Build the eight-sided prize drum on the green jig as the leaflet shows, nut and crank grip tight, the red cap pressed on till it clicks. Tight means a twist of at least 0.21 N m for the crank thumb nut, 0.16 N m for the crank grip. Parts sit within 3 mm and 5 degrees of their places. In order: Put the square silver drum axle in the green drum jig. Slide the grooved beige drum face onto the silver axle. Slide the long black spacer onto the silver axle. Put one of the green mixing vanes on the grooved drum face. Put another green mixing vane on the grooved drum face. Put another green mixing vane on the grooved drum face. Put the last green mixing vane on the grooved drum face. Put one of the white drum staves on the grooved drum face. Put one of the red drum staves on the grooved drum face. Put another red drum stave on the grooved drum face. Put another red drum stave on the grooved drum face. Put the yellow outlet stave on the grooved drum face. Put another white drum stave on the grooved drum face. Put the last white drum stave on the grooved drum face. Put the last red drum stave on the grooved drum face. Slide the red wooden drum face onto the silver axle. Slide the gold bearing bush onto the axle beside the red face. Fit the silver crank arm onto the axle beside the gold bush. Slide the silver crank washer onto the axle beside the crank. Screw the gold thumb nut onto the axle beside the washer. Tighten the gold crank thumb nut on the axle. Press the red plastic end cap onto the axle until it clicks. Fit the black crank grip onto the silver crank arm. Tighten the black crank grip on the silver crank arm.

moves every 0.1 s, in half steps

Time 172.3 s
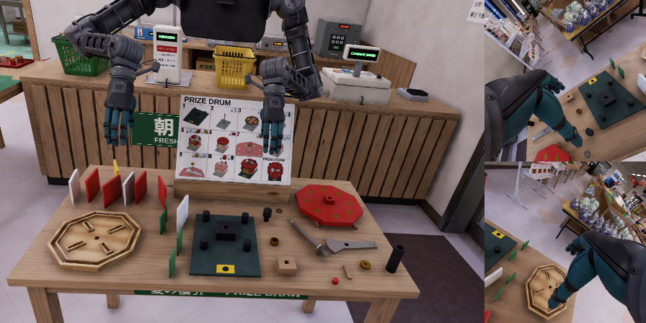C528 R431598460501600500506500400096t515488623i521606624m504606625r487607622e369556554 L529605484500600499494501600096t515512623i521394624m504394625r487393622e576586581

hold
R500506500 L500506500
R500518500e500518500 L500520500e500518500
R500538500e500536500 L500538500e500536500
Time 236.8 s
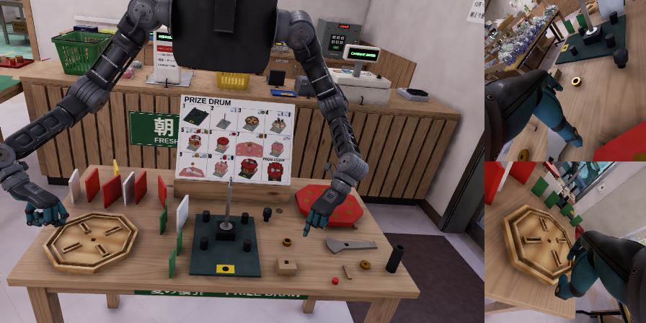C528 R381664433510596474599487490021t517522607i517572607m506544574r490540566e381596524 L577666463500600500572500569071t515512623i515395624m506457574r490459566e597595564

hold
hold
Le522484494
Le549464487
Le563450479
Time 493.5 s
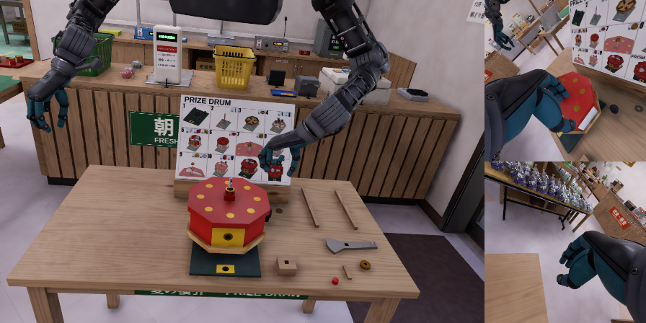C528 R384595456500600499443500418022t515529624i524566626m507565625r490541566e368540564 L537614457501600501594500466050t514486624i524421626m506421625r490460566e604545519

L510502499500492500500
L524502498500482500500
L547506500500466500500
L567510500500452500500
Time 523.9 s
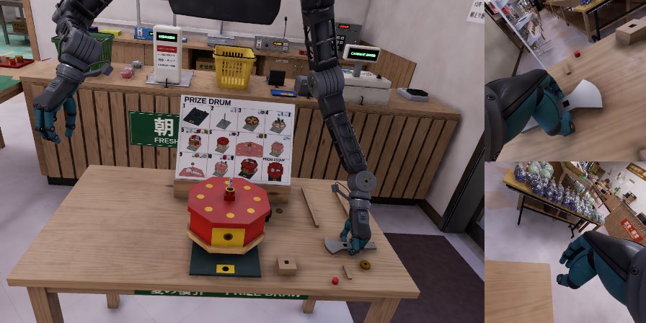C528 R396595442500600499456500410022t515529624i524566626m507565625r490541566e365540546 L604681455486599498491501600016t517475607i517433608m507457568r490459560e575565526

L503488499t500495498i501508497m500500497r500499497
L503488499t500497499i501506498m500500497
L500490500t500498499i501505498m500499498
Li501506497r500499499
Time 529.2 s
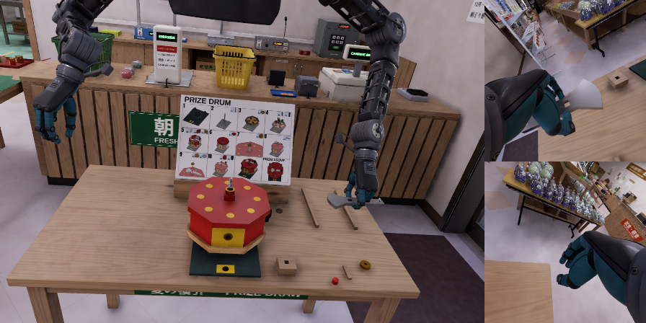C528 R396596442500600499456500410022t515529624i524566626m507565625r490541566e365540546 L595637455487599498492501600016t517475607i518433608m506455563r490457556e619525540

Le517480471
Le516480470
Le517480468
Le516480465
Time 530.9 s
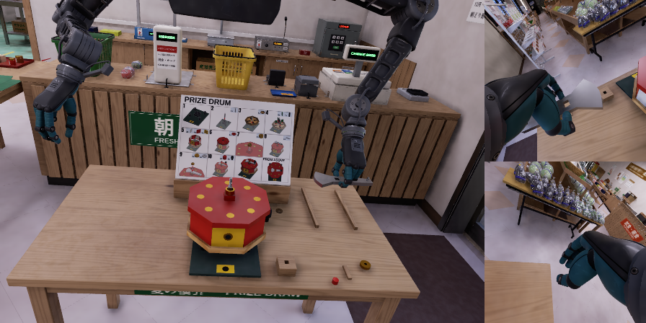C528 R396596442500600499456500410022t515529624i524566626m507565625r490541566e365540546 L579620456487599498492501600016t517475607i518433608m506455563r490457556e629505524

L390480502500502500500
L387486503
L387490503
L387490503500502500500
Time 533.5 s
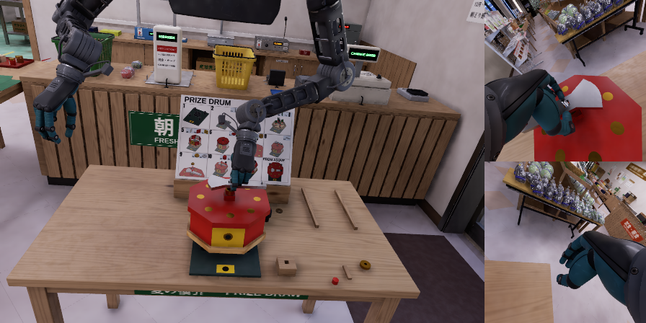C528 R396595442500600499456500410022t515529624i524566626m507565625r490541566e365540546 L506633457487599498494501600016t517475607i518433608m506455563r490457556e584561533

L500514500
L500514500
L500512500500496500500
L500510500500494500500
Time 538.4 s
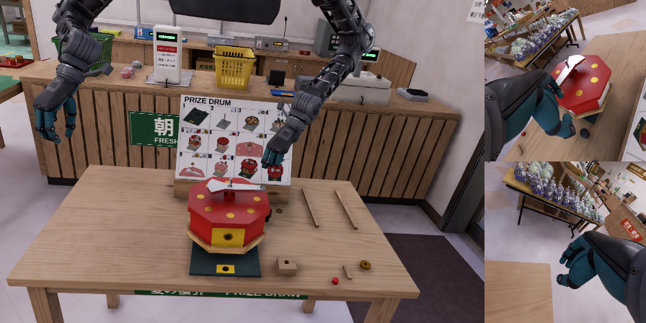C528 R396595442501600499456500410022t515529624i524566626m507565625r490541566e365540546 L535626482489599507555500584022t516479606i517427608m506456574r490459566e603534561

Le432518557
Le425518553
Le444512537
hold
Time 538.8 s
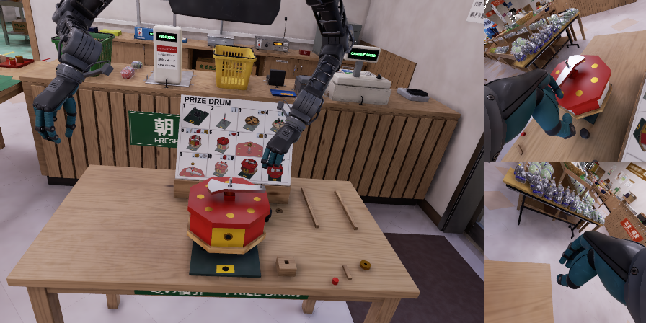C528 R396595442500600499456500410022t515529624i524566626m507565625r490541566e365540546 L534626482489599507555501584022t516479606i517427608m506456574r490459566e589537570

hold
hold
L500500500
hold
Le486504508
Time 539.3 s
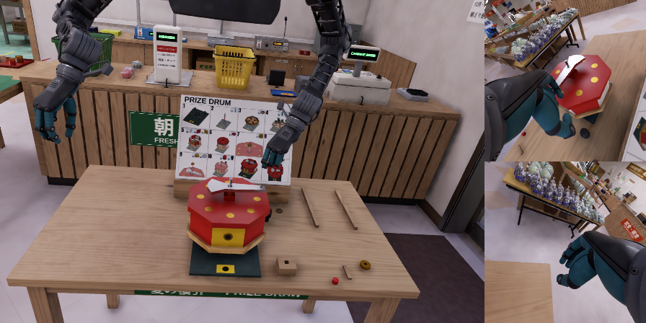C528 R396595442501600499456500410022t515529624i524566626m507565625r490541566e365540546 L535626482489599507555500584022t516479606i517427608m506456574r490459566e589537571

Le464508518
Le448510525
Le441510526
Le445510523
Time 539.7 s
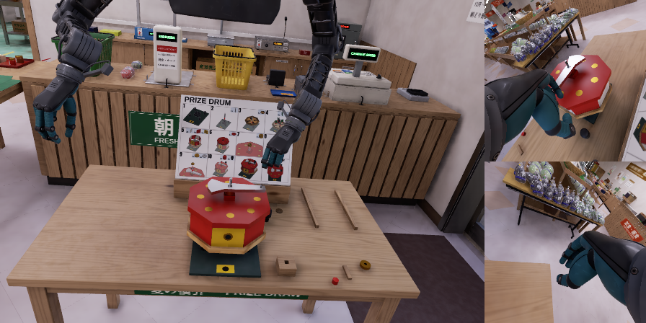C528 R396595442500600499456500410022t515529624i524566626m507565625r490541566e365540546 L535626482489599507555501584022t516479606i517427608m506456574r490459566e580539575

hold
hold
hold
hold
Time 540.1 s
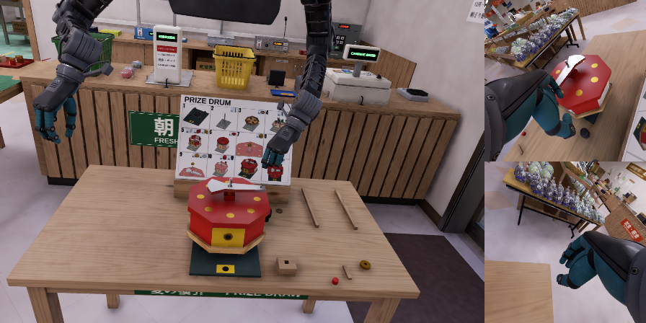C528 R396595442501600499456500410022t515529624i524566626m507565625r490541566e365540546 L535626482489599507555500584022t516479606i517427608m506456574r490459566e576540576

L506506506500506500500
L513512513500516500500
L529522526500526500500e575482472
L538530534502534501500e593476457
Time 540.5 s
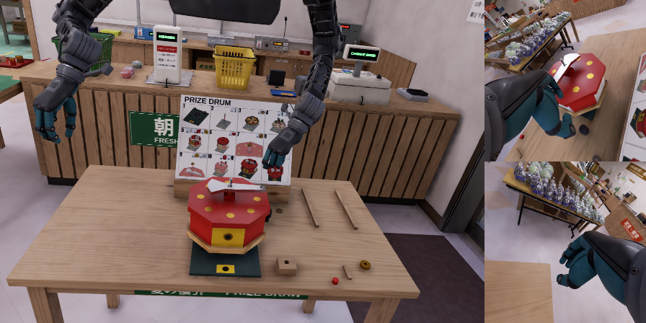C528 R396595442501600499456500410022t515529624i524566626m507565625r490541566e365540546 L537628485490599507563500578022t516479606i517427608m506456574r490459566e584538573

L541538536502538501500
L537542531500538500500
L535544527500536500500
L530548527500536500500
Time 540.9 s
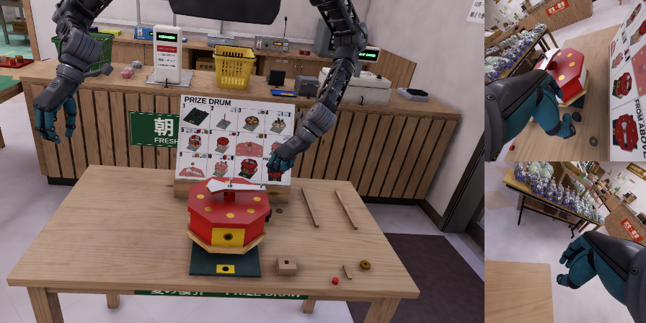C528 R396595442500600499456500410022t515529624i524566626m507565625r490541566e365540546 L545637492492599510581500559022t516479606i517427608m506456574r490459566e601534562

L528554523502540501500e531512444
L523562520502542501500
L517564515502540501500
L515566511500538500500
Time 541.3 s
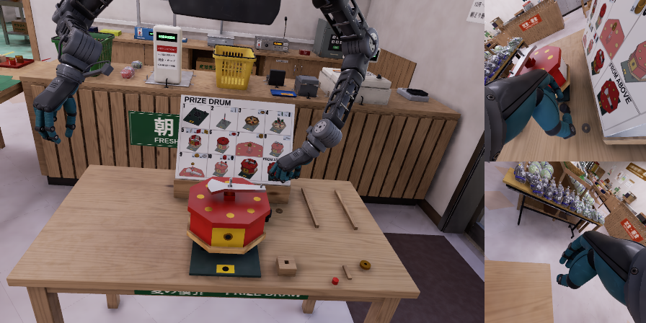C528 R396595442500600499456500410022t515529624i524566626m507565625r490541566e365540546 L550649496495599513594500534022t516479606i517427608m506456574r490459566e605538551

L509570508500538500500
L507578509500538500500
L506586506500530500500
L504586505500522500500
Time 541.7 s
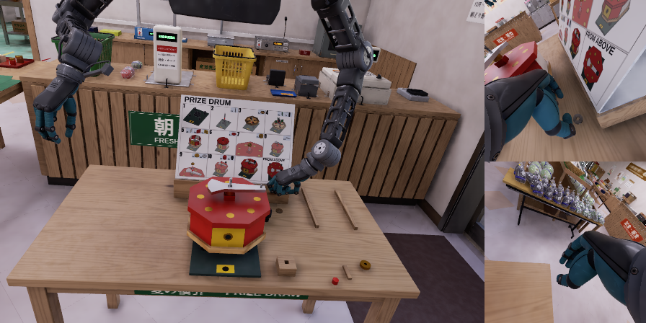C528 R396595442500600499456500410022t515529624i524566626m507565625r490541566e365540546 L552664497499599513599500510022t516479606i517427608m506456574r490459566e599548542

L501568503
L500546500
L502522501
hold
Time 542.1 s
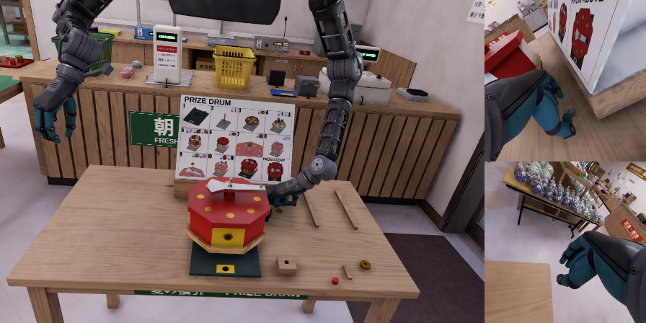C528 R396595442500600499456500410022t515529624i524566626m507565625r490541566e365540546 L553675498499599513600500505022t516479606i517427608m506456574r490459566e592555538

L500500500
hold
hold
L500508500
L500516500
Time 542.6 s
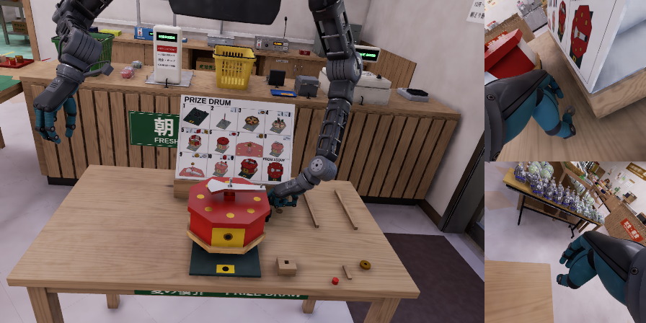C528 R396595442501600499456500410022t515529624i524566626m507565625r490541566e365540546 L553676498499599513600500505022t516479606i517427608m506456574r490459566e592555538

L498526499
L500530500
L500528500
L500520500
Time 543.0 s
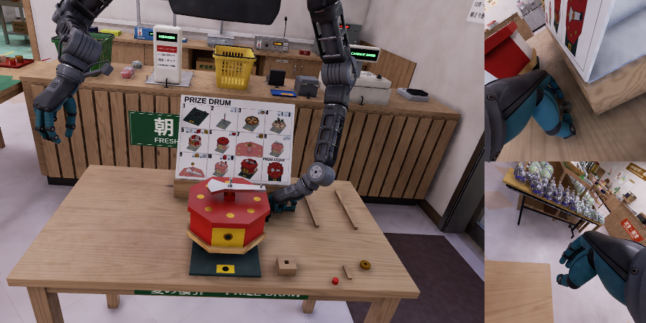C528 R396595442500600499456500410022t515529624i524566626m507565625r490541566e365540546 L553682497499599513600500506022t516479606i517427608m506456574r490459566e588558535

L500512500
L500504500
hold
Lt500496501i500505501
hold
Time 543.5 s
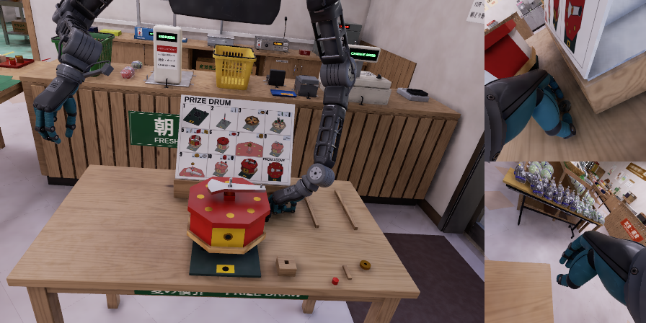C528 R396596442501600499456500410022t515529624i524566626m507565625r490541566e365540546 L553682497499599513600500506022t517479606i517428607m506456574r490459566e587559534

hold
Lt501497500i501505500
Li501505500
Lt500497500i500505500
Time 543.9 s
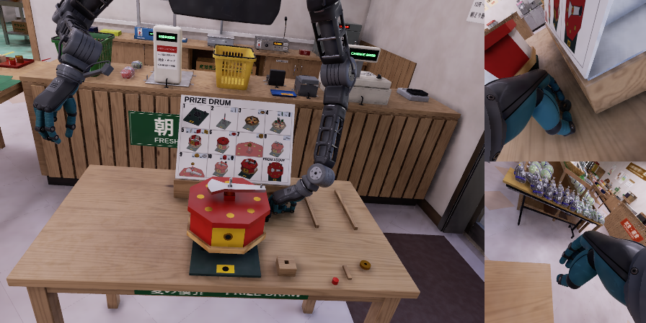C528 R396596442501600499456500410022t515529624i524566626m507565625r490541566e365540546 L553682497499599513600500506015t517475606i518434608m506456574r490459566e587559534

Lt500497500i500505500
Lt500497500i500505500
Lt500499500i500502500
L499500502i500502499m500500499r500500499
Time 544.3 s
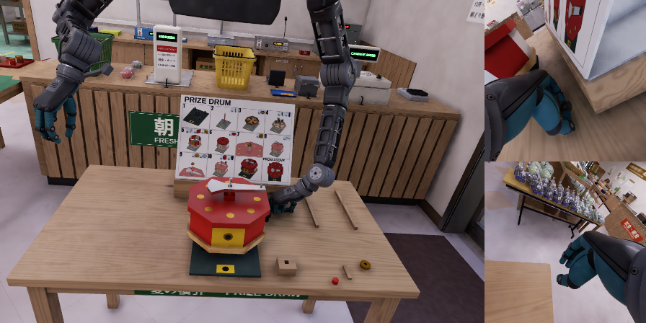C528 R396595442501600499456500410022t515529624i524566626m507565625r490541566e365540546 L553682497499599513600500506012t517473606i518437608m506456574r490459566e587559534

L499496502t500497499i501503498m500500497r500500497
L499488502
L500482500i501503499m500500497r500500497
L503480499m500500497r500500497
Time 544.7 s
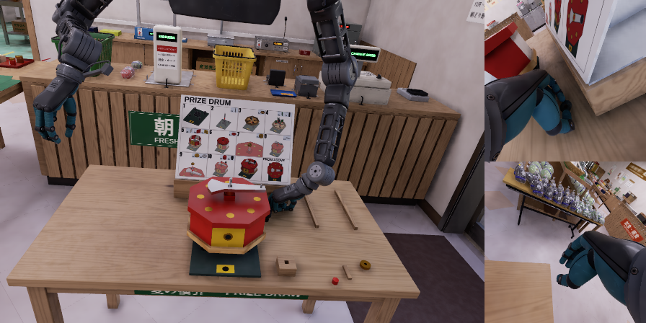C528 R396595442500600499456500410022t515529624i524566626m507565625r490541566e365540546 L552681498499599513600500505011t517472607i518437608m506456572r490459564e589558536

L502480501t500499499i500504499m500500497
L500476500r500499498
L500470500
L501450498
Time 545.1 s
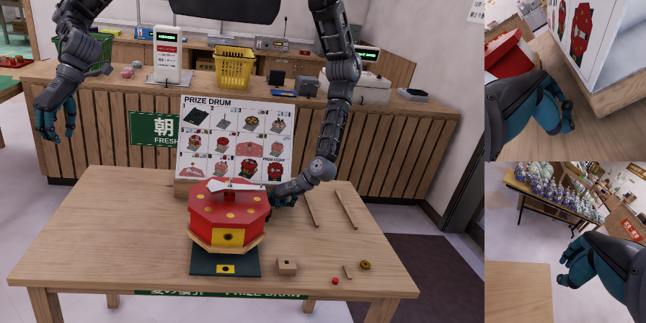C528 R396595442501600499456500410022t515529624i524566626m507565625r490541566e365540546 L553675498499599513600500505010t518472607i518437608m506456568r490459561e592555538

L498422499
L496398495
L489388491
L480386483501500503500t500498499i501504499
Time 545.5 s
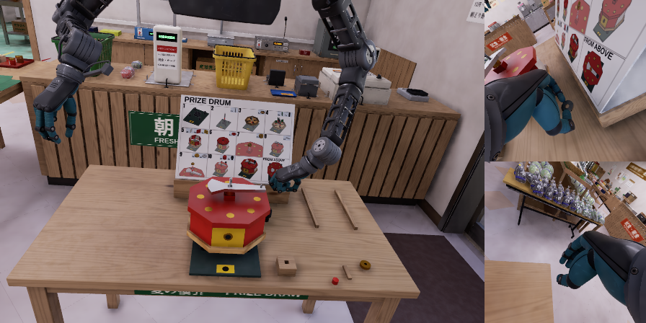C528 R396595442501600499456500410022t515529624i524566626m507565625r490541566e365540546 L552656497500599513600500505010t518472607i518437608m506456568r490458560e604544543

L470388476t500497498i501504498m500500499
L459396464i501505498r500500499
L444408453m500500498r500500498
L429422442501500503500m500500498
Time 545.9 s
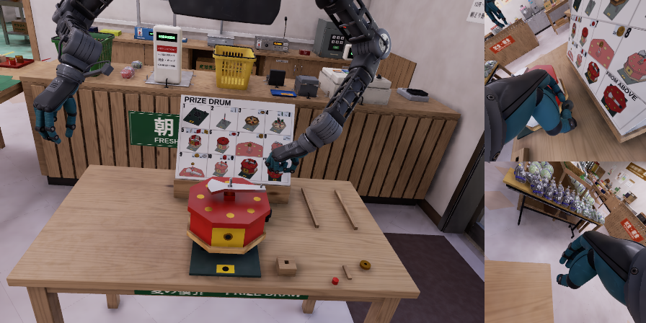C528 R396596442501600499456500410022t515529624i524566626m507565625r490541566e365540546 L544635490499599513600500505010t518471607i518437609m506456567r490458559e611536541

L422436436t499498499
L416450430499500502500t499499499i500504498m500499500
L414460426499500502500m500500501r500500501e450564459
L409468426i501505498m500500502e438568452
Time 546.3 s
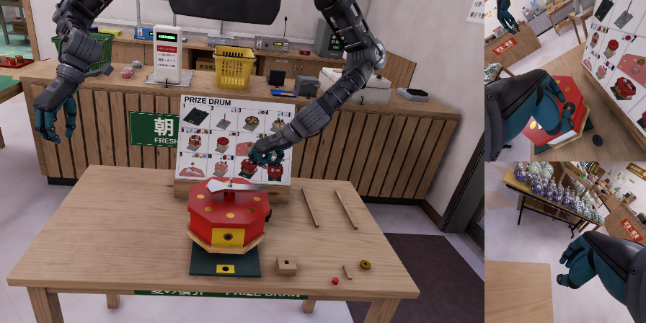C528 R396595442500600499456500410022t515529624i524566626m507565625r490541566e365540546 L527624476498599513600501505008t517471606i518440607m506456566r490458559e605546533

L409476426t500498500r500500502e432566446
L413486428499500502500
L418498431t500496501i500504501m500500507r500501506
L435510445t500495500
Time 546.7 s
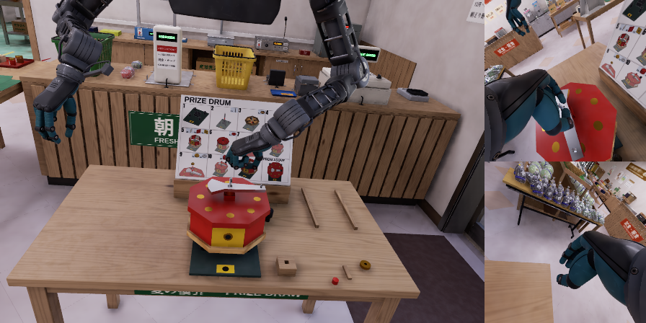C528 R396595442500600499456500410022t515529624i524566626m507565625r490541566e365540546 L512621463497599513600502505005t517469606i519442607m506456568r490459561e591558521

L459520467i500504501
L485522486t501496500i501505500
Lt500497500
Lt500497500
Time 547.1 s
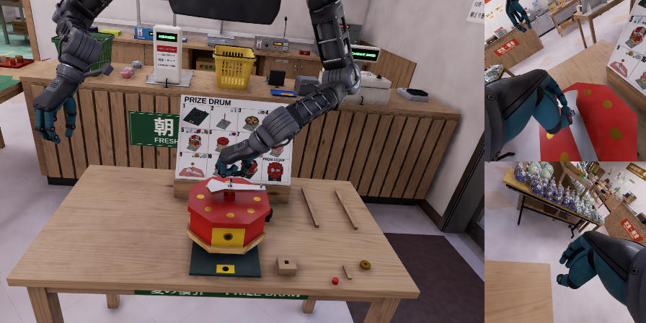C528 R396595442500600499456500410022t515529624i524566626m507565625r490541566e365540546 L504625457497599513600502505000t518463606i519448608m506456574r490459566e586561517

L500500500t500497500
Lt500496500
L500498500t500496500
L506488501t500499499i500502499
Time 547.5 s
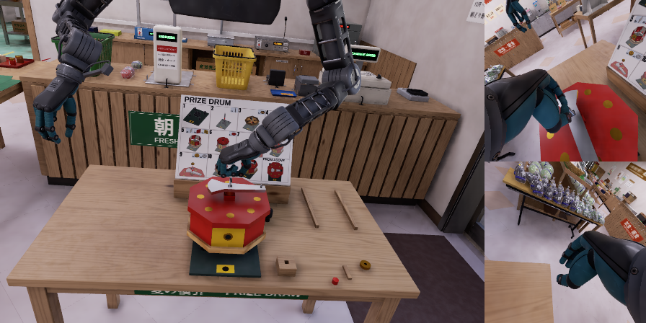C528 R396595442500600499456500410022t515529624i524566626m507565625r490541566e365540546 L504625457497599513600502505000t517461607i519448608m506456574r490459566e586561517

L517480503t501497498i501504498m500500498r500500499
L542480508499502502500t501497497i501505497m500500497r500500497
L567486516497504501500m500500497
L592496521496506502500m500500497r500500497e563460535
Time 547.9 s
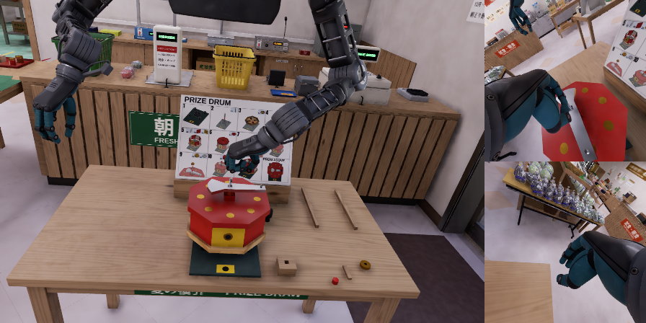C528 R396595442501600499456500410022t515529624i524566626m507565625r490541566e365540546 L512621459497599512600503504000t518460606i520449608m506456572r490459563e592558520

L604506524495508504500m500500497r500500497
L609516524494508503500m500500497
L607522523494508503500m500500497r500500497
L602532523494508503500m500500497
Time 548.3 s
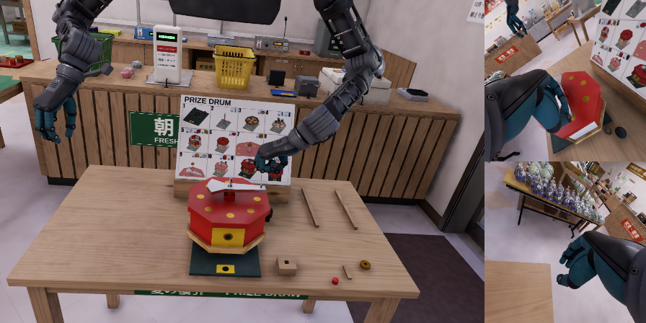C528 R396595442501600499456500410022t515529624i524566626m507565625r490541566e365540546 L533623464495600508600505498000t518460606i520449608m506456568r490459560e605547527

L601540522495508504500m500500497r500499498
L594554522495508504500
L584566519494508503500r500499499
L563584516494508503500r500499499
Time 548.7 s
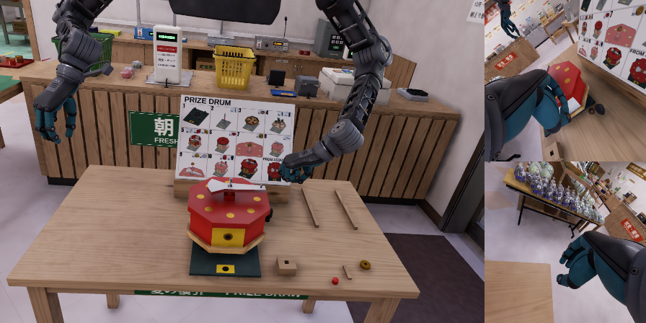C528 R396596442501600499456500410022t515529624i524566626m507565625r490541566e365540546 L552633468492600504599508492000t518460606i520449608m506456565r490458558e610542531

L545596510494508503500
L525600505496506502500
L514592504497504501500
L505570503
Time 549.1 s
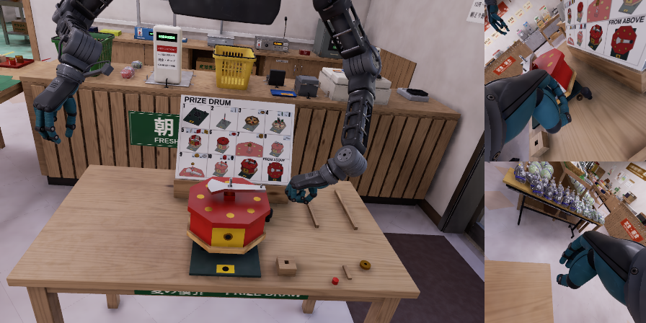C528 R396595442500600499456500410022t515529624i524566626m507565625r490541566e365540546 L558653469490599502599510488000t518460606i520449608m506456565r490458557e602550528

L502546501
L500522500
hold
hold
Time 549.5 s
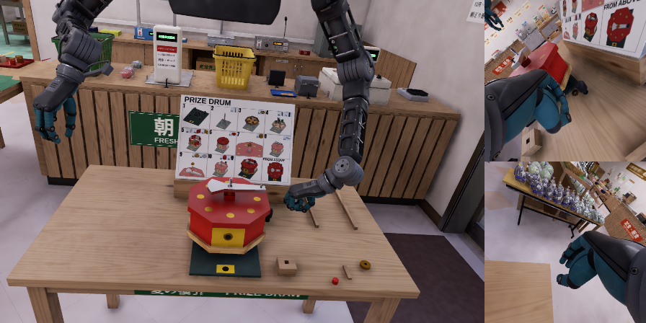C528 R396595442500600499456500410022t515529624i524566626m507565625r490541566e365540546 L559659469490600501599510488000t518460606i520449608m506456565r490458557e598553526

hold
Lt503495499i500500501
Lt521487500i497484511m499502516r500503506
Lt538473495i498447512m498485547r499500535
Lt540461483i501418492m497435558r496463561
